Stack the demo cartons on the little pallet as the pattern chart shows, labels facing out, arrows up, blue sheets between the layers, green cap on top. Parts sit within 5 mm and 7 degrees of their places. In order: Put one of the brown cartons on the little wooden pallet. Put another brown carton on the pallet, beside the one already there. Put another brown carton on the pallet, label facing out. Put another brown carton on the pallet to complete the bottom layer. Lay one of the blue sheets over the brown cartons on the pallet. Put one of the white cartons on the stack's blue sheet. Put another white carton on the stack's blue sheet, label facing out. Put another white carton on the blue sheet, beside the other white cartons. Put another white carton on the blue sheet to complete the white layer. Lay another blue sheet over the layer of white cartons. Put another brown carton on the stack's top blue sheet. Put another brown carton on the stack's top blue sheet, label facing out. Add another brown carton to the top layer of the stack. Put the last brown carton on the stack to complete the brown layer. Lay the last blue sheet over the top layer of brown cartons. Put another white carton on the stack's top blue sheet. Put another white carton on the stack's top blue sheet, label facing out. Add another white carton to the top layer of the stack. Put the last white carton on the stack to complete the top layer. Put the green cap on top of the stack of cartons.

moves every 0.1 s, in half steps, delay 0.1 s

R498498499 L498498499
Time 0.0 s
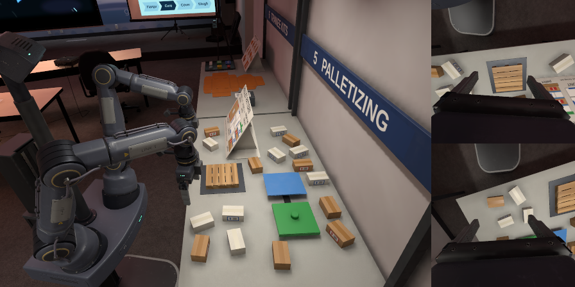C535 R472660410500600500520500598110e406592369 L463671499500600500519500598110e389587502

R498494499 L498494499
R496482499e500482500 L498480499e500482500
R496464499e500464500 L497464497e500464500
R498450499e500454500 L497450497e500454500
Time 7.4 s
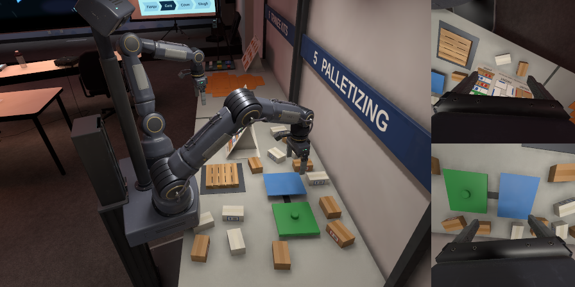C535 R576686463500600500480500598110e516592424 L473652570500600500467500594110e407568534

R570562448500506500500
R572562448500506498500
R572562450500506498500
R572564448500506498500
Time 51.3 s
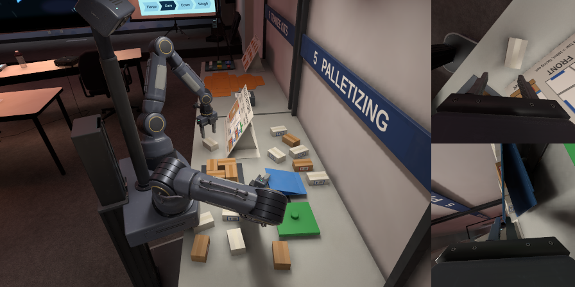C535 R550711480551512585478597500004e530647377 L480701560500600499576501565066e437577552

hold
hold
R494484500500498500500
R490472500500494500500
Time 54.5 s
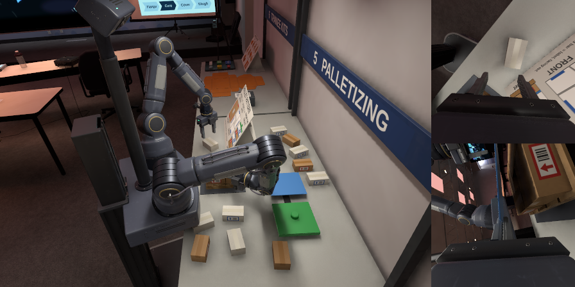C535 R493701481415508552500599485001e536627415 L480701560500600499576501565066e437577552

R500524500
R500526500502498502500
R500522498
R498514498
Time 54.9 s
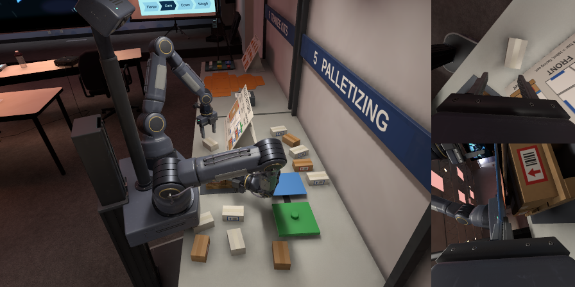C535 R493706482414507551500599487001e537632416 L480701560500600499576501565066e437577552

R498510498500500500540
R498504500500500500540
R498500500500500500540
R498498500500500498540
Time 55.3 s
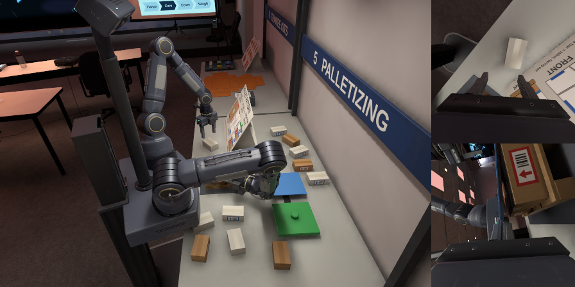C535 R493708482414506551499599487010e537634417 L480701560500600499576501565066e437577552

R500498498500500498535
R500498498500500500500
hold
hold
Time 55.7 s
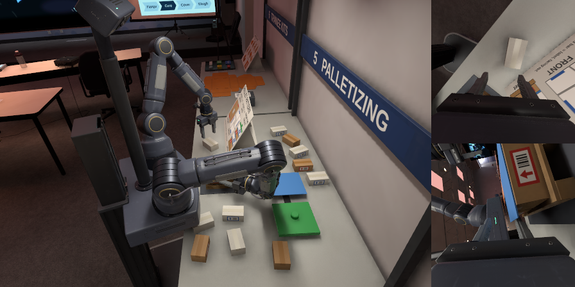C535 R493708482414507551500599487053e537634417 L480701560500600499576501565066e437577552

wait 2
R500500486
R500498474
R502490478
R502484490
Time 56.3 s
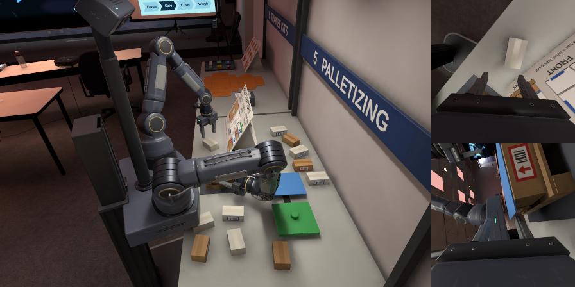C535 R494708479414507551500599487053e537633415 L480701560500600499576501565066e437577552

R502486504
R500494512
R498498516
R498500516e502510504
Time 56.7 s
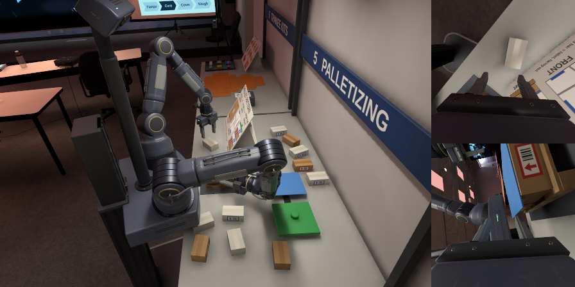C535 R494706479414507551500599486053e536631415 L480701560500600499576501565066e437577552

R498500514
R500500510
hold
hold
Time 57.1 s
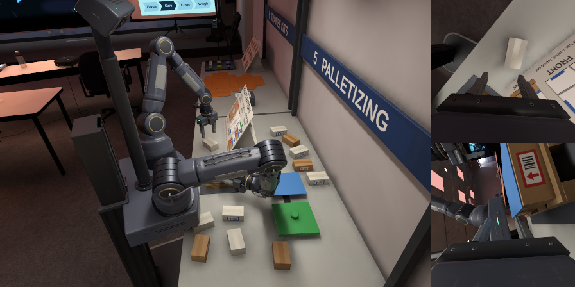C535 R494706482414507551500599487053e537633416 L480701560500600499576501565066e437577552

hold
R500488488498500496500
R504478476496500492500
R514478468490500482500
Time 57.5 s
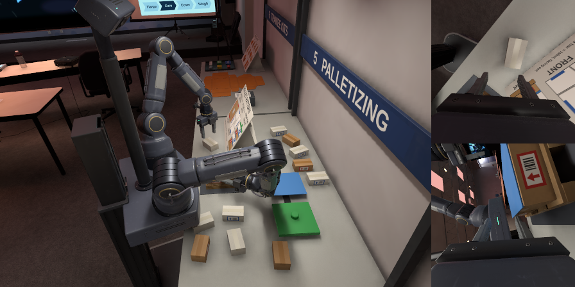C535 R494705482414508551501599486053e536631416 L480701560500600499576501565066e437577552

R524484462484500474500
R530490464480500468500
R530496466480500466500
R530500468480500466500
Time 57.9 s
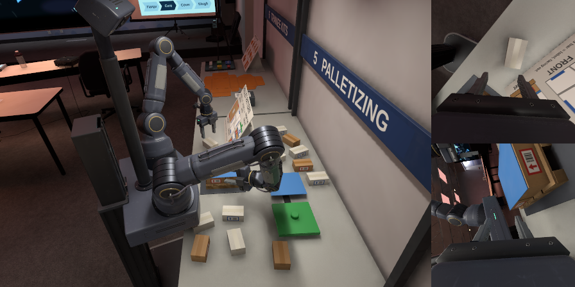C535 R499702475418528549518595476053e532616413 L480701560500600499576501565066e437577553

R530500466480500466500
R532500468480500466500
R534500470480498466500
R534502468480498466500
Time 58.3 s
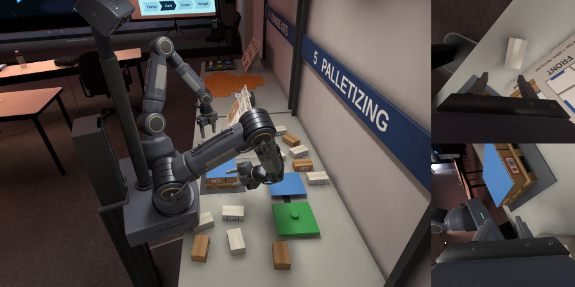C535 R506702468428554544540584463053e524601413 L480701560500600499576501565066e437577553

R534502468480500466500
R532500468480500466500
R534498470480500466500
R536498468478500466500
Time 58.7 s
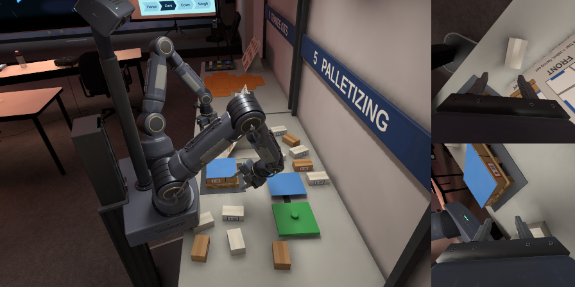C535 R514702462444576534559565452053e516591414 L480701560500600499576501565066e437577553

R536498468478500468500
R534498466480500466500
R536498466480500466500 L500500502500500500516
R536496466480500466500 L500512512502502500500
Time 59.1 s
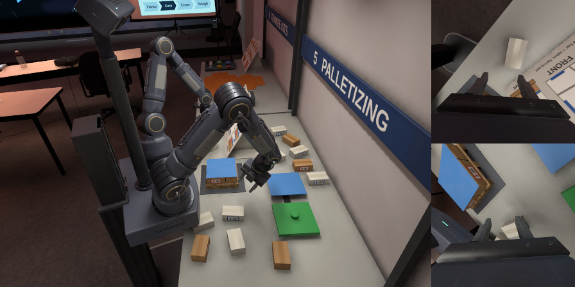C535 R521702455465591522572541444053e508583417 L480701560500600499576501565066e437577553

R534496468480500466500 L498526524502506498500
R534496470480500468500 L498546542500508498500
R532494470480500470500 L498558556500510500500
R524496478486500478500e480490520 L500548548500508500500
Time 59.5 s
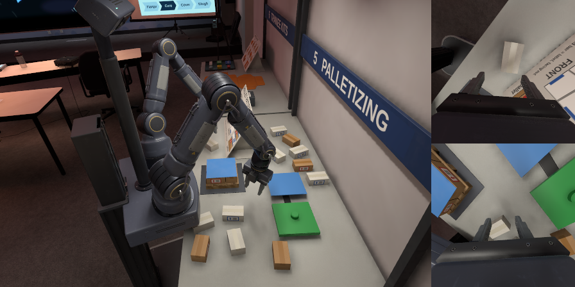C535 R529701448488599508578514440053e500577422 L480707565500600500578500562082e440581557

R514496486492498484500 L500532532502506498500
R506498492496500492500 L500512512
L498504502
hold
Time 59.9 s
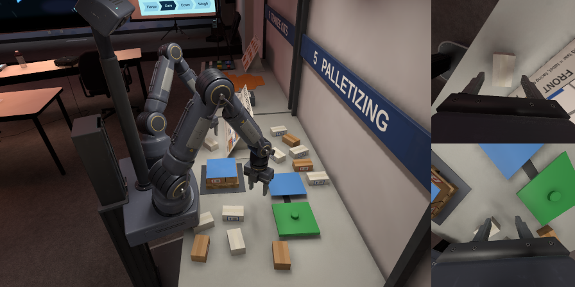C535 R533701445500600501579500439053e496575425 L480714573500600500581500559082e444587562

hold
R498498498
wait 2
L498496498
hold
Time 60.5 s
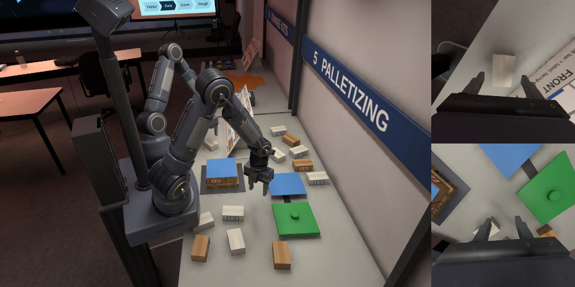C535 R533701445500600500579500439053e496575425 L480715573501600501581499559082e444587562

hold
hold
L500518498
L500538498500500502500
L498550500498500502500
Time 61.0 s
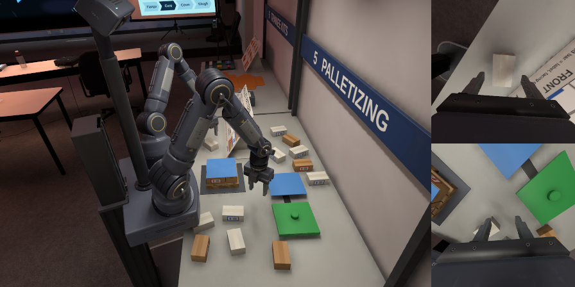C535 R533701445500600500579500439053e496575425 L480716573501600501581499559082e445587563

L498550500
L496538500
L500524498500500500462
L500512498
